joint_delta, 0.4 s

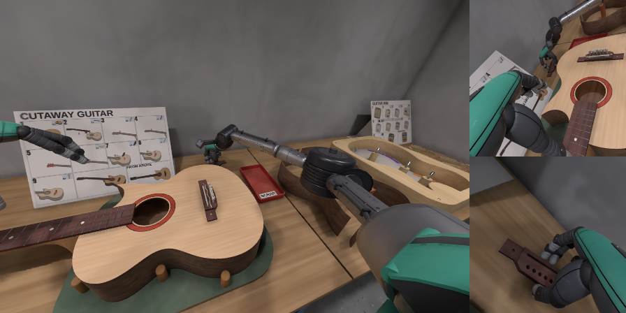R joints 85 36 -81 59 67 -50 22, 716 -241 875, 1 0 -100, 99 11 1, 39, tips 15 19 125, 24 72 126, 6 73 125, -10 40 66, -21 39 59. L joints 66 51 -28 105 100 -83 -9, 482 154 1102, -6 -27 -96, -53 82 -20, 96, tips 15 12 123, 21 -106 124, 4 -106 125, -13 -107 122, -28 -104 102. Torso joints 232. Base. Camera 144 -42 1304, 74 -41 -54, -45 -89 6

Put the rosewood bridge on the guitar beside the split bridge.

R499500500500499502501481t501510498i500495499m500496499r500500497l501500497 L501499500499500500500500 B500500500
